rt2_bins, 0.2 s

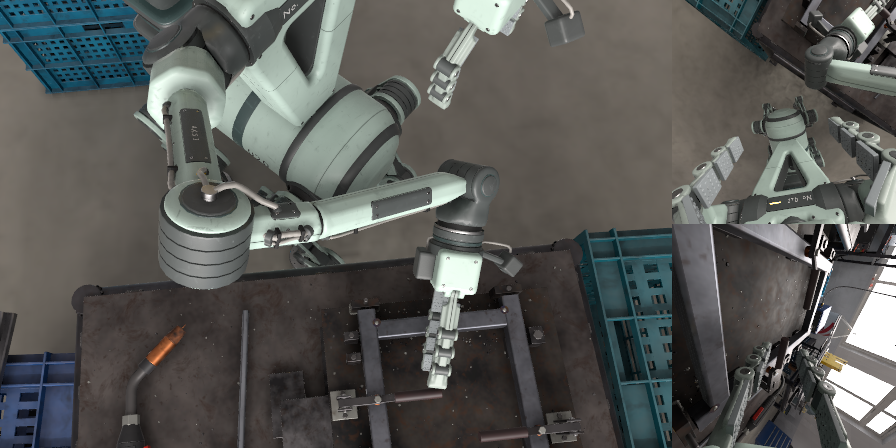R 586 -305 116, 44 -75 -50, 33 -38 87, 40. L 405 -43 328, 0 0 -100, 0 -100 0, 116. Camera 541 -456 919, -21 26 -94, 77 63 0

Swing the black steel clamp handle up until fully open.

0 130 127 124 114 125 125 168 128 128 128 128 128 128 0
